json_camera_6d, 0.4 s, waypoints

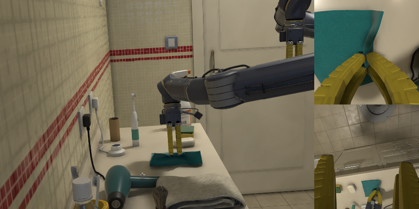R 472 -111 1410, 6 97 22, -25 23 -94, 110. L 65 176 1454, 6 99 -10, -1 -10 -100, 0. Camera 533, -5 -97 -22
{"right": {"position": [0.472, -0.111, 1.410], "rotation": [0.966, 0.003, -0.257, -0.251, 0.226, -0.941], "gripper": 0.110}, "left": {"position": [0.065, 0.176, 1.454], "rotation": [0.998, -0.061, -0.007, -0.013, -0.096, -0.995], "gripper": 0.000}}

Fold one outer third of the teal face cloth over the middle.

{"right": {"position": [0.472, -0.111, 1.409], "rotation": [0.966, 0.004, -0.257, -0.251, 0.225, -0.941], "gripper": 0.110}, "left": {"position": [0.067, 0.192, 1.487], "rotation": [0.999, -0.051, -0.011, -0.021, -0.194, -0.981], "gripper": 0.016}}
